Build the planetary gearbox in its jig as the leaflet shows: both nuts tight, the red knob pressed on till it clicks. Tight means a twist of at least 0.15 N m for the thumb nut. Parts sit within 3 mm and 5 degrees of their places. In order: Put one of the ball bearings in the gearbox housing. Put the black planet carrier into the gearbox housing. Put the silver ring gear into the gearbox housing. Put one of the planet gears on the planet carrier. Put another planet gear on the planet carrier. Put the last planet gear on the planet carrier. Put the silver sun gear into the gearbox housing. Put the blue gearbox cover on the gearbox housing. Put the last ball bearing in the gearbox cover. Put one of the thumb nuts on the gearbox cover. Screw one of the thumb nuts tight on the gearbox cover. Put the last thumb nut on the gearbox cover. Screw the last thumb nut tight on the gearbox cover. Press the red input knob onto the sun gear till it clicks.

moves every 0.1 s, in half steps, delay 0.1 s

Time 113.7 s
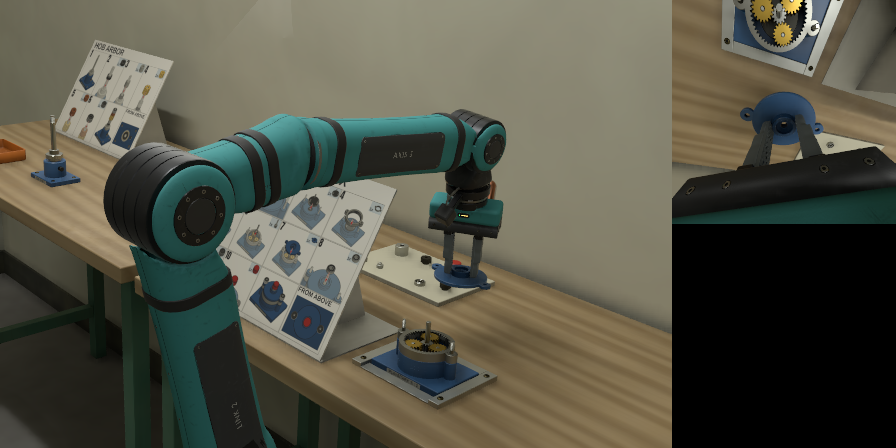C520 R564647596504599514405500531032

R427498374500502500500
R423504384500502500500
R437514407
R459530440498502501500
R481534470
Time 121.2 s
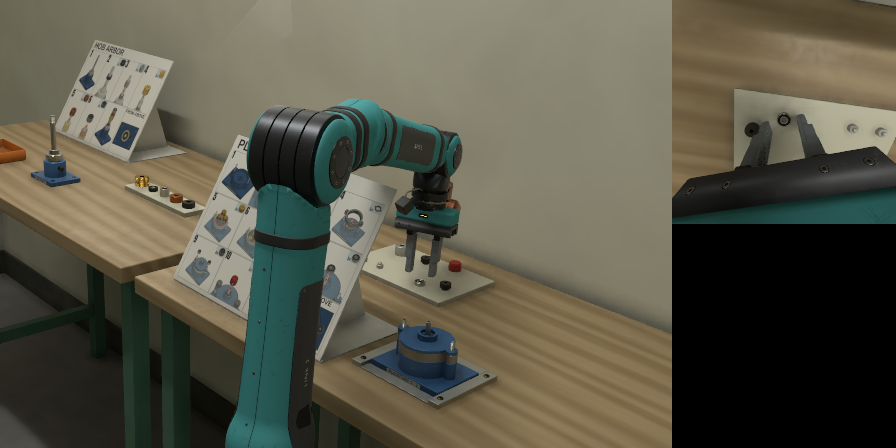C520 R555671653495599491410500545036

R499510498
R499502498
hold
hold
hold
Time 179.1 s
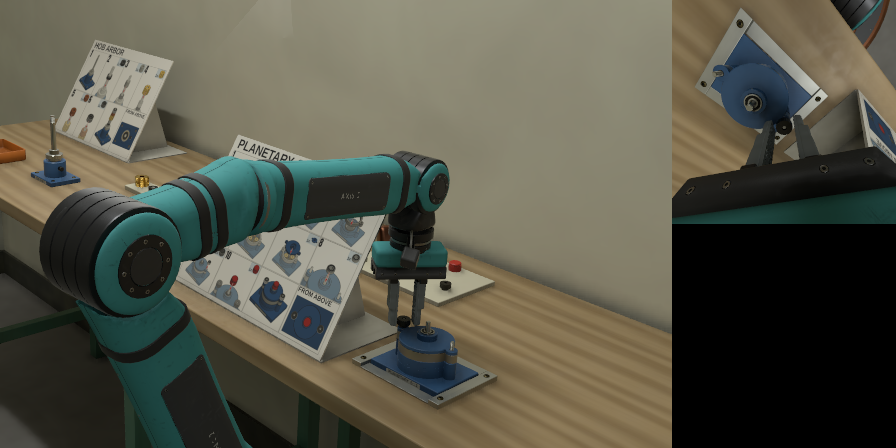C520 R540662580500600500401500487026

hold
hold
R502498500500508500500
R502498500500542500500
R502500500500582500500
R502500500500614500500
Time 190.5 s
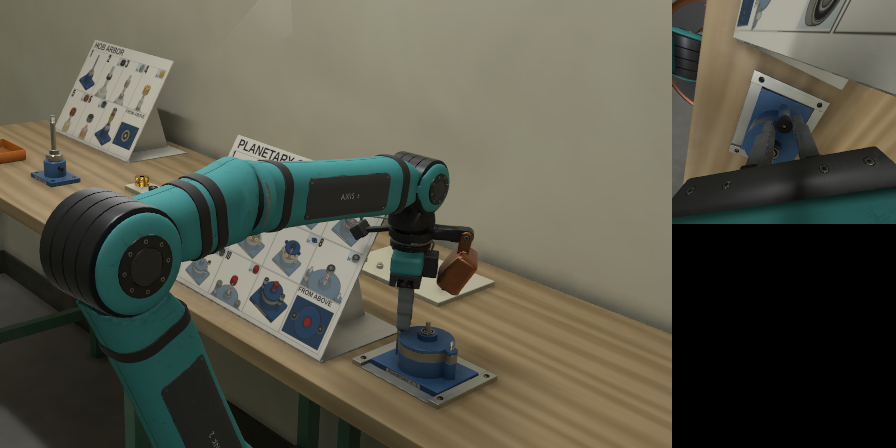C520 R540662580500600500518500598027

R500498498500398500500
R502498500500376500500
R502498498500368500500
R502498499500366500500
R501498498500366500500
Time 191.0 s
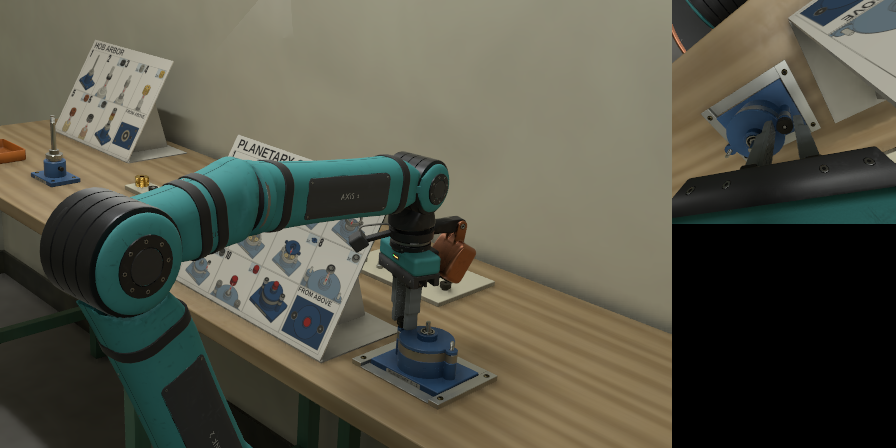C520 R540662580500600500449500586027

R500498500500366500500
R500500500500366500500
R502500499501366502500
R501500497501388502500
R502498498500428502500
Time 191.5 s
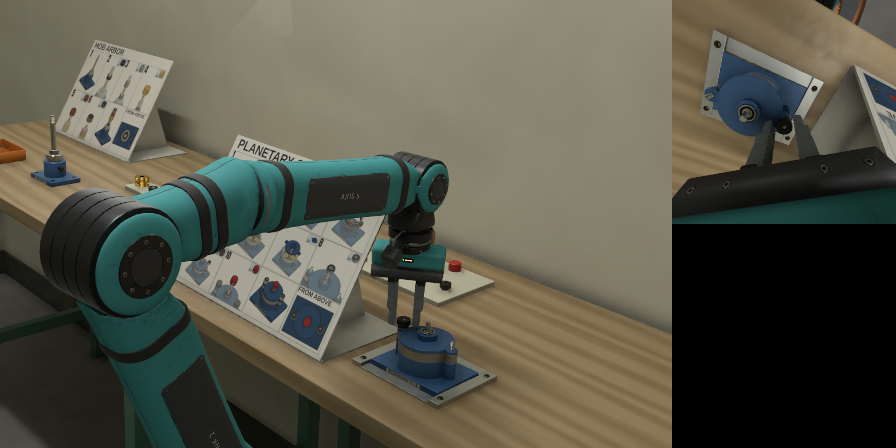C520 R540662580500600500400500510027

R500498498500466500500
hold
hold
hold
R500498500500500500486
hold
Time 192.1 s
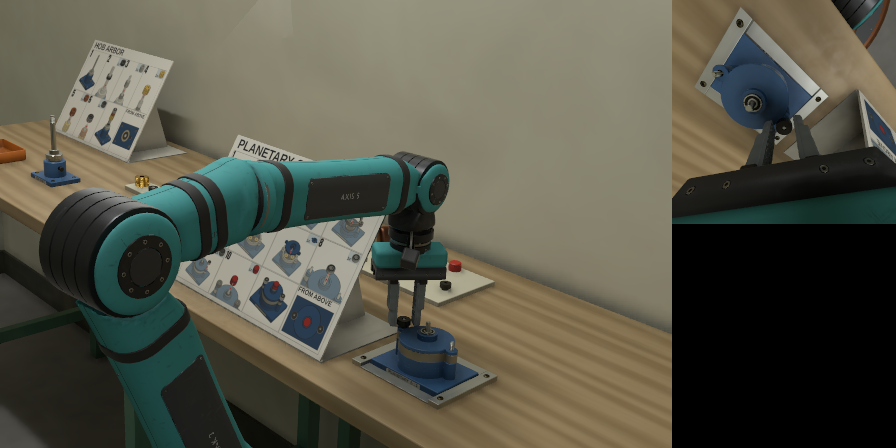C520 R540662580500600500401500487027

hold
hold
R500498498500508500500
R500498498500542500500
R500498498500582500500
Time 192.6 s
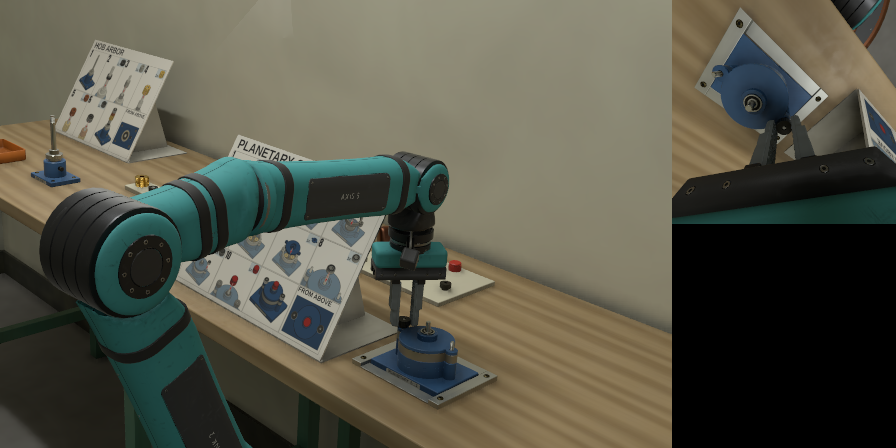C520 R540662580500600500401500489021

R502500498500614500500
R502498500500628500500
R502498500500634500500
R502500499500634500500
R502498499500634500500
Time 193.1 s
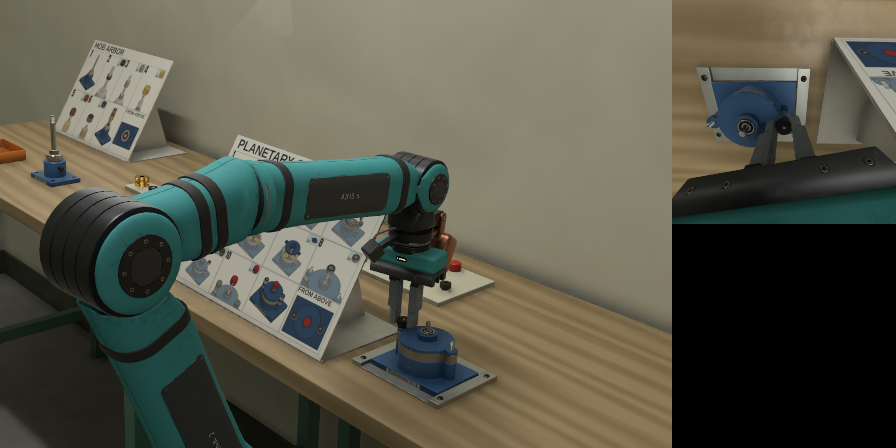C520 R540662580500600500423500563021

R501498499500634500500
R504498498500634500500
R503500497500628500500
R503500497500594500500
hold
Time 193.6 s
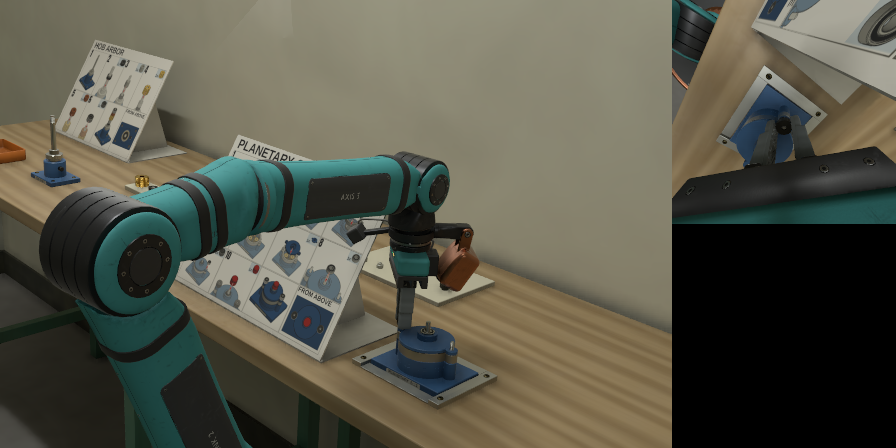C520 R540662580499600500503500600021

hold
hold
hold
hold
R504498497500500498510
R504498497500500498506
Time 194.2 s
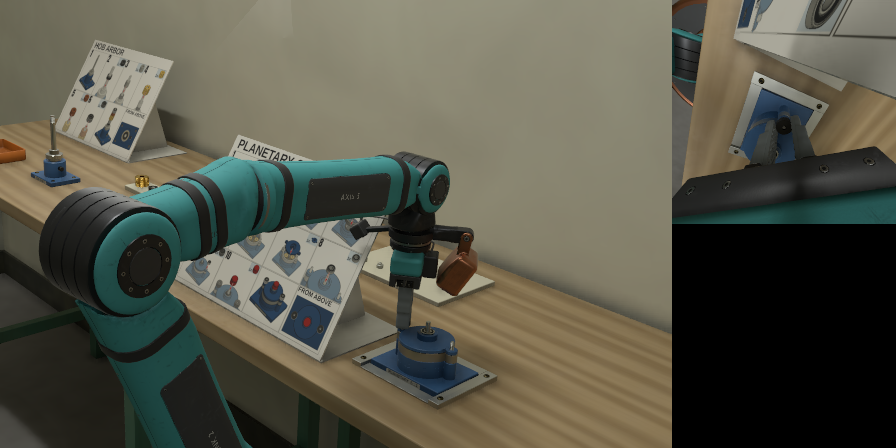C520 R540662580499600501518499598021

hold
hold
R500500498500478500500
R500500498500438500500
R500500498500400500500
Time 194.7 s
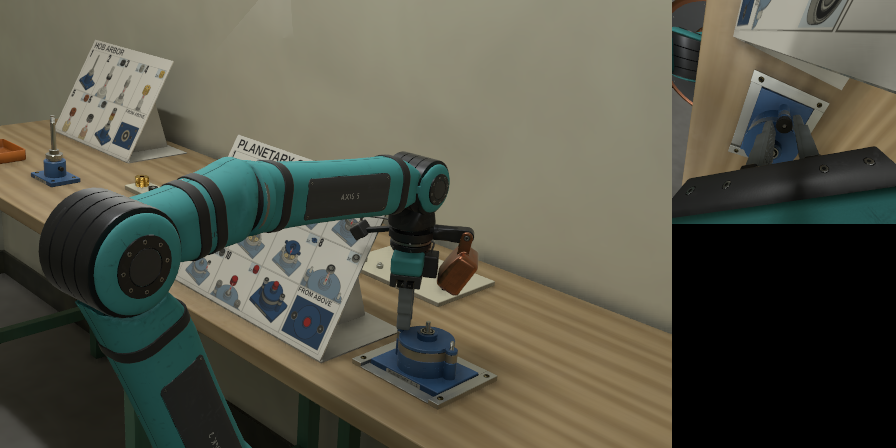C520 R540662580500600500516500599027

R500498498500376500500
R500498498500368500500
R501498498500366500500
R501498498500366500500
R501498498500366500500
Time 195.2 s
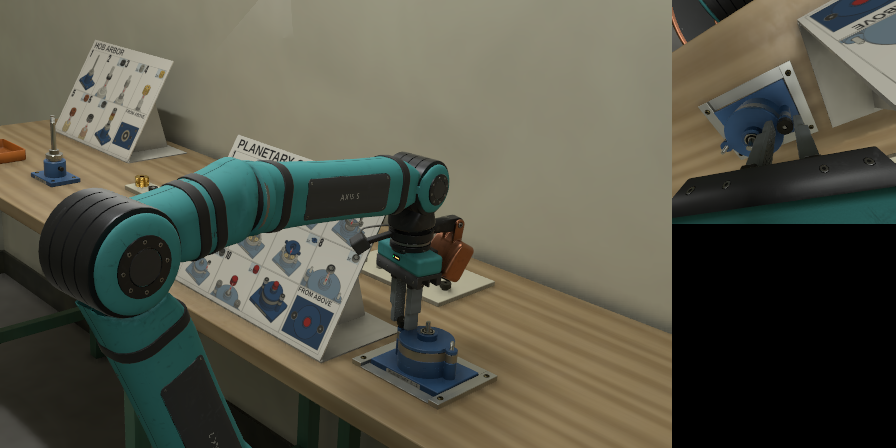C520 R540662580500600500441500581027

R501500499500366500500
R502500499500366500500
R502500499500388500500
R500498500500428500500
hold
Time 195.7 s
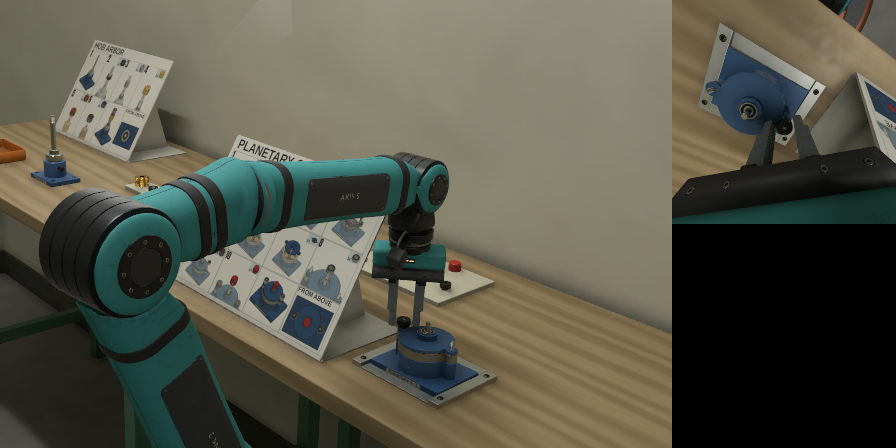C520 R540662580500600500400500502027

hold
hold
hold
R502500498500500500487
hold
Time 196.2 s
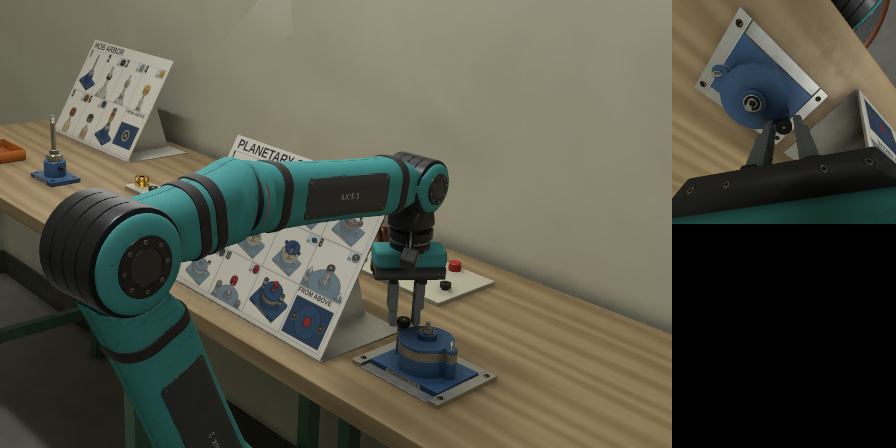C520 R540662580500600500401500487026

hold
hold
R500500498500506500500
R500500498500542500500
R500500498500582500500
R502500498500616500500
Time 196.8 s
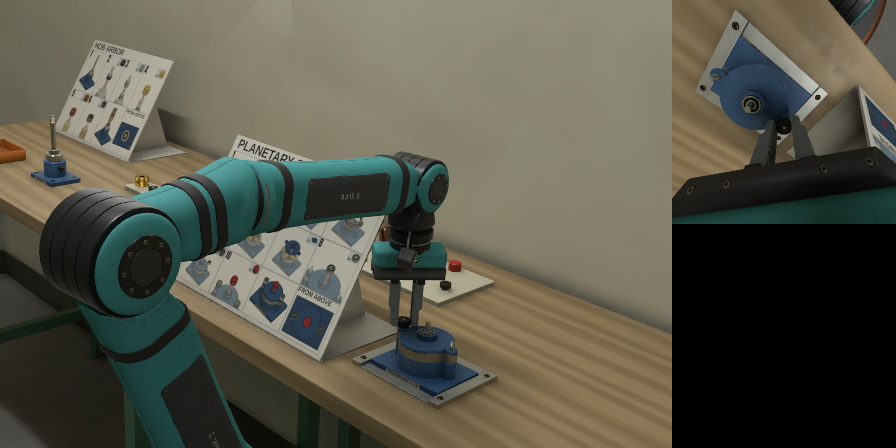C520 R540662580500600500400500498021

R502498498500630500500
R502498500500634500500
R502498499500634500500
R502498499500634500500
R503498497500636500500
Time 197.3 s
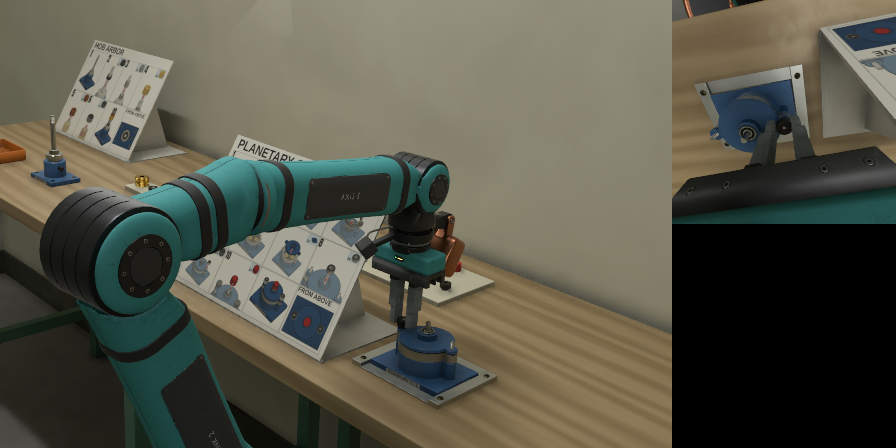C520 R540662580499600500435500576021

R502498497500636500500
R503498497498630499500
R503498497498594500500
hold
hold
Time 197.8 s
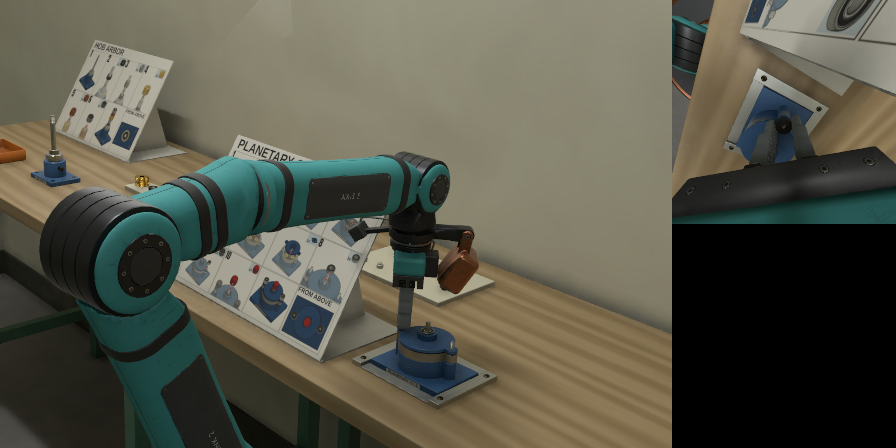C520 R540662580500600500513500599021

hold
hold
hold
R502500498500500500510
R502500498500500500506
hold
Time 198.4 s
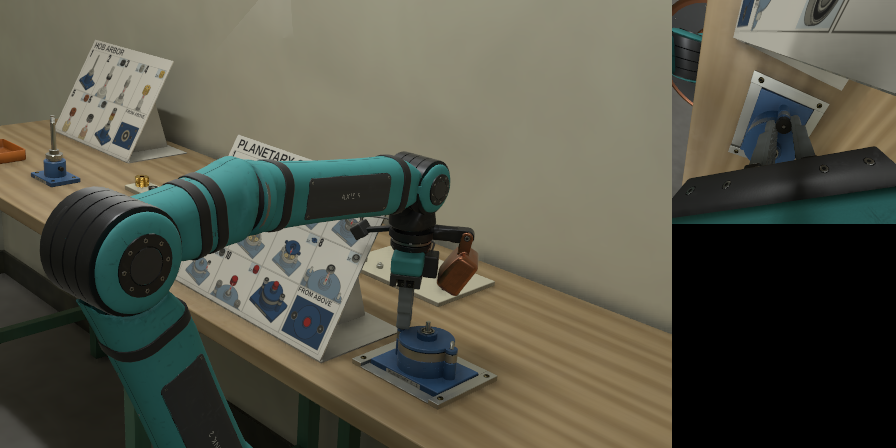C520 R540662580500600500518500598024

R500498498
R500498498500474500500
R500498498500430500500
R500498498500388500500
R502498500500364500500
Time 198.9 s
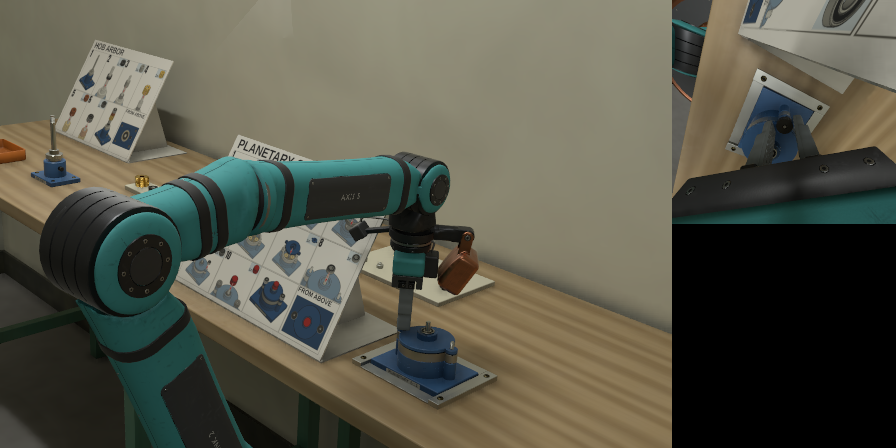C520 R540662580500600500506500600027

R502498498500380500500
R501498498500422500500
R501500498500462500500
hold
hold
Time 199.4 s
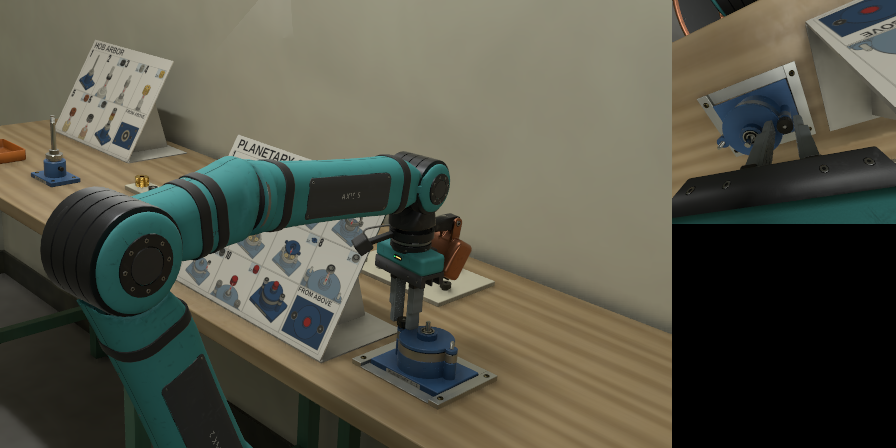C520 R540662580500600500440500580027

hold
R500498500501500498483
hold
hold
hold
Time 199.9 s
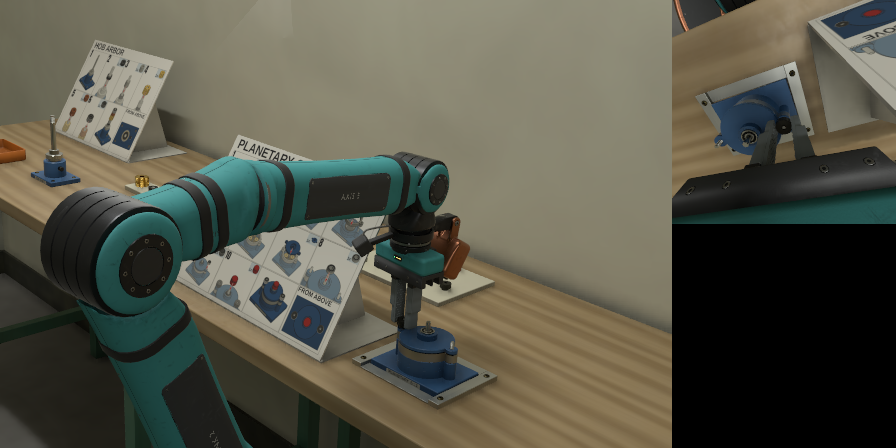C520 R540662580500600500439500579021

R500498497500508500500
R500498497500548500500
R501498498500592500500
R501498498500630500500
R502498496500638500500
R501498496500604500500
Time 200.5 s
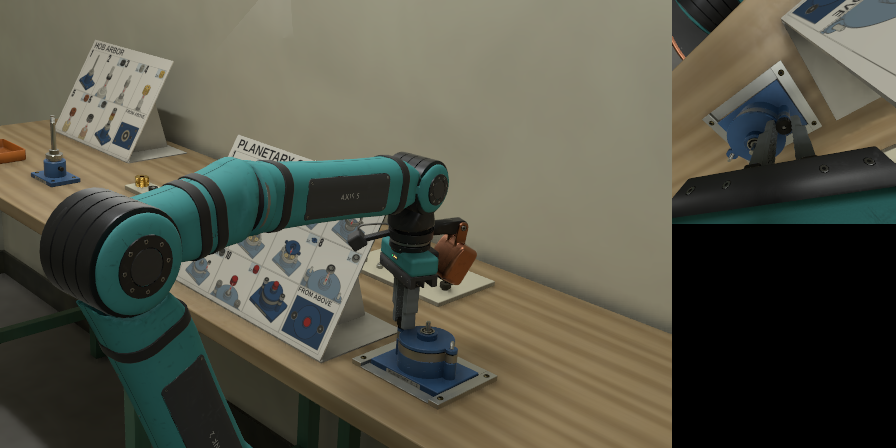C520 R540662580500600500473500596021

hold
hold
R502498498
hold
hold
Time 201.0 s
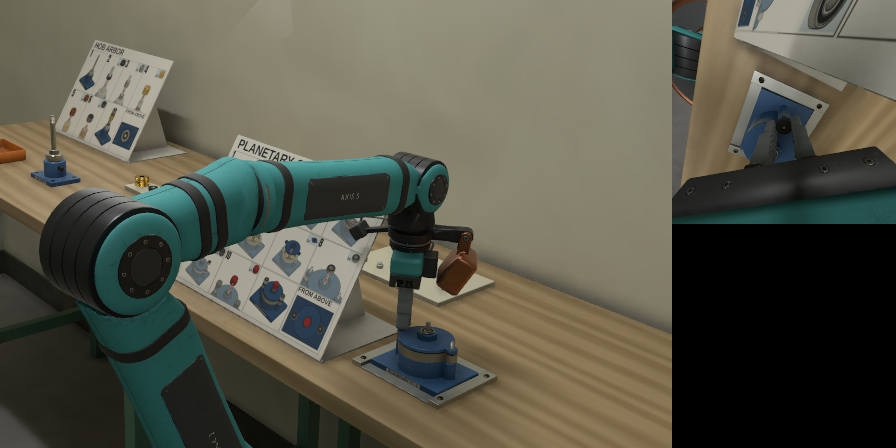C520 R540662580500600500517500598021

R502498498500502500515
hold
hold
hold
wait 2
R502480498
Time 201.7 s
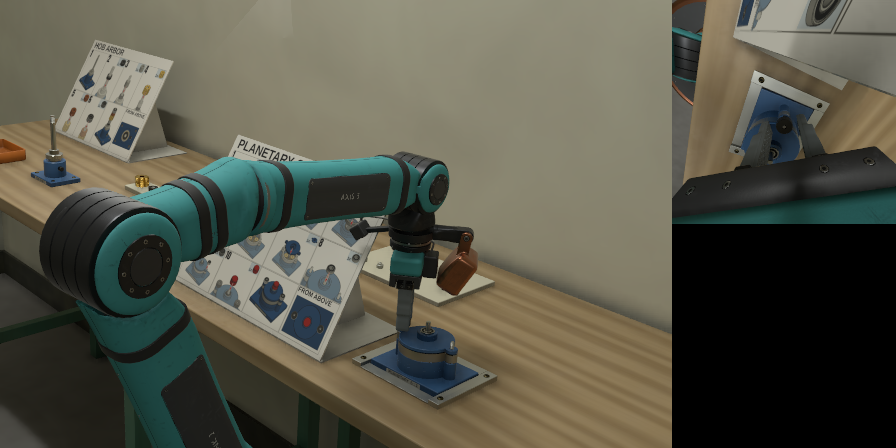C520 R540662580500600500518500598036

R502460498
R504442499500498500500
R512438500502496498500
R536444506503488493500
R561456509506478487500
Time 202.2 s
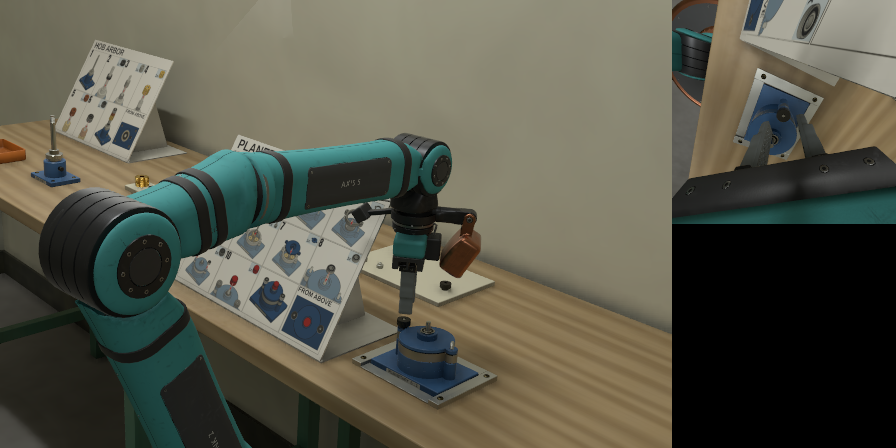C520 R541654580501600501517499599036

R583472515509470480500
R597482518509464479500
R602490521510462477500
R601494527509460478500
R591500540508458480500
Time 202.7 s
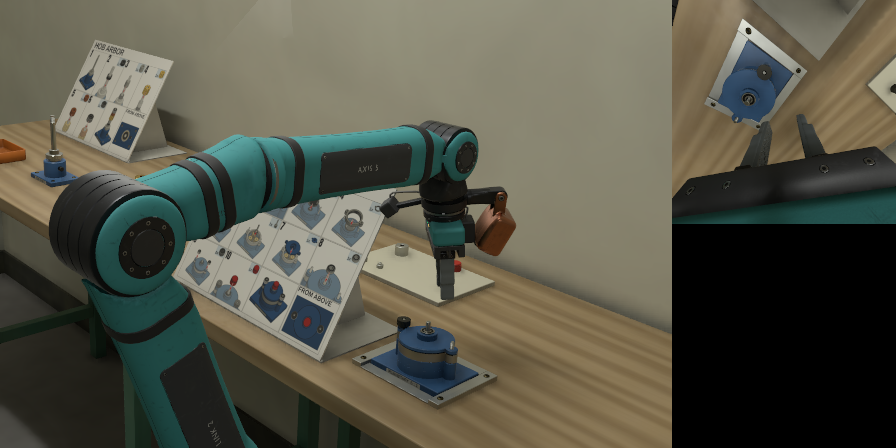C520 R558649584512599508495493600036

R578504555505456482500
R558510573502454488500
R541514588497454493500
R519518603494454500500
R503522613490454505500
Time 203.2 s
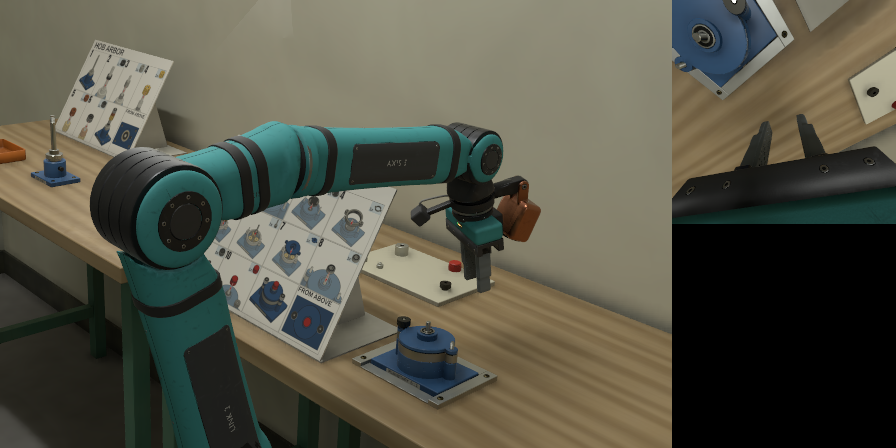C520 R571650597517597514464493593036

R493524619488456508500
R486524621487456507500
R485524621488456509500
R484524621487456508500
R484524621487456510500
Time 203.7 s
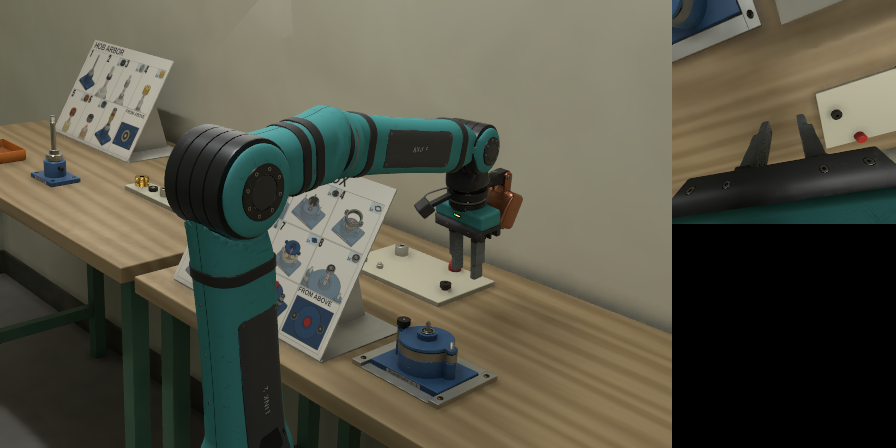C520 R570655621509599509437498578036

R485526622487456509500
R483528618487458510500
R485530608488462508500
R488538578492472506500
R493544545
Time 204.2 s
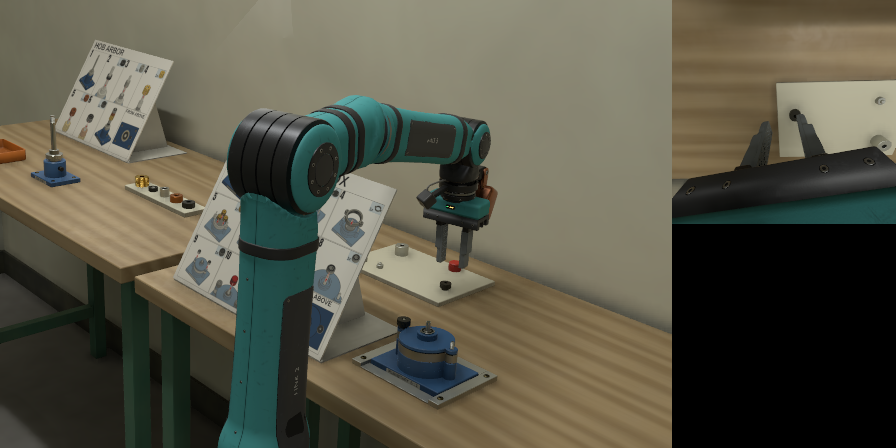C520 R567661645501600501417501556036

R495534518
R498520504501498502500
hold
hold
hold
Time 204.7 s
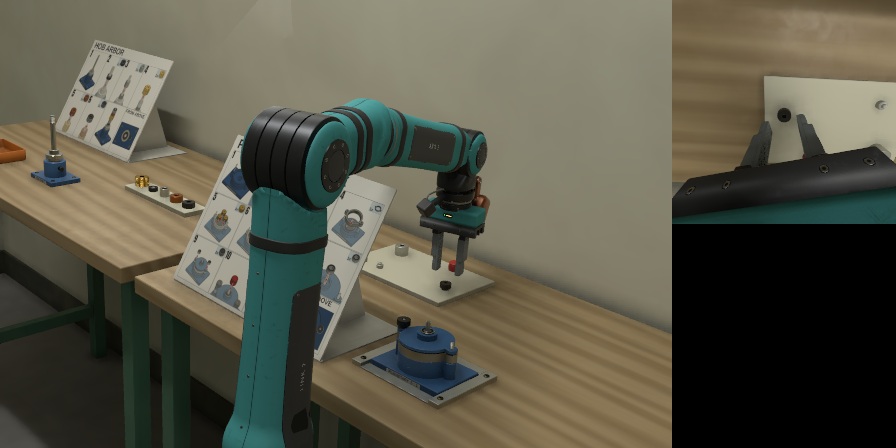C520 R567667649500600500415500552036

R498496497
hold
hold
R496494498
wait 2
R498496497
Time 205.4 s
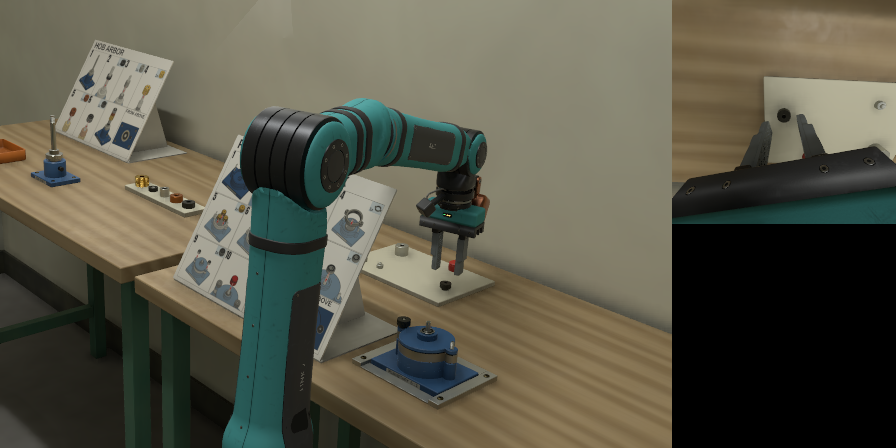C520 R566666649500600500415500552036

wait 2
R498518497
R498538497
R498548497
R499542498
R499526498
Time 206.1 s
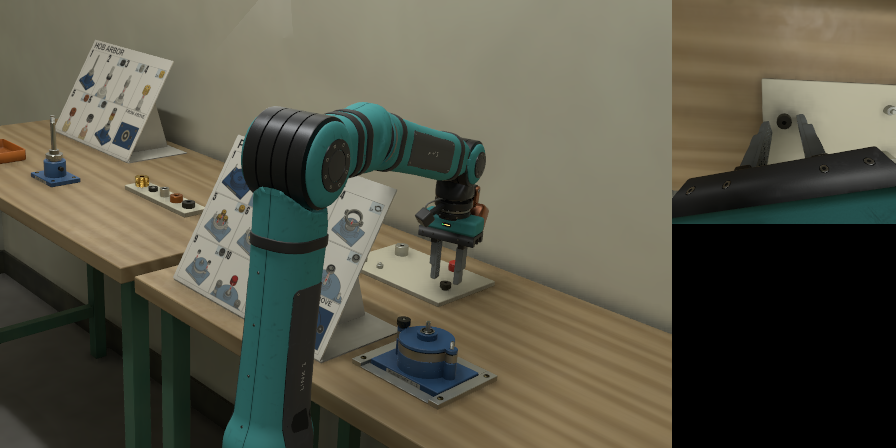C520 R566672648500600500415500552036

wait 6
R499498498
hold
hold
R499498498500500500477
hold
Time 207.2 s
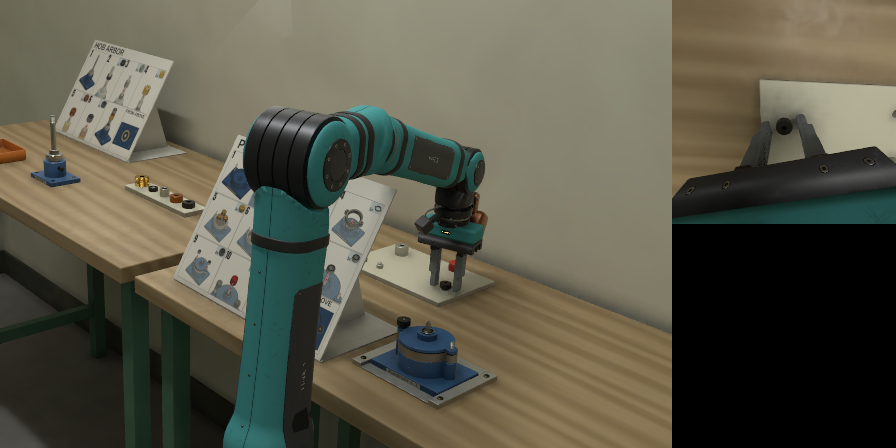C520 R566675649500600500415500552036

hold
hold
R499488498
R498470497
R501452483502492496500
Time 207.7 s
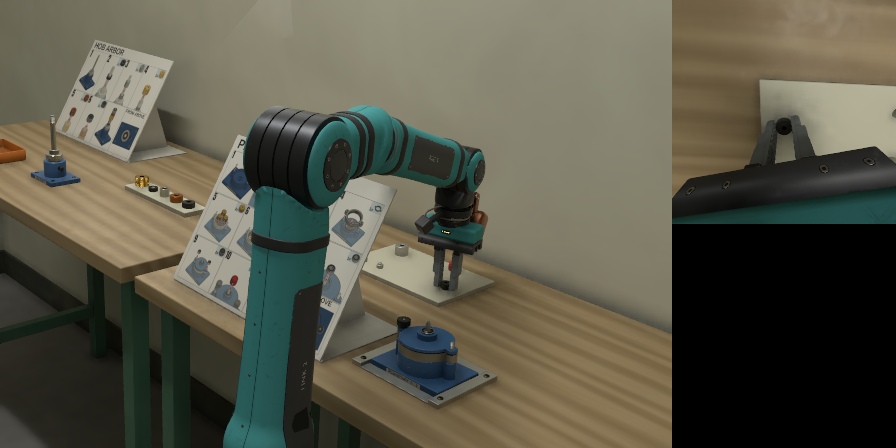C520 R566674649500600500415500552021

R508440460504480491500
R514436431505466485500
R521434403508452482500
R523434386509444478500
R525436377510440476500
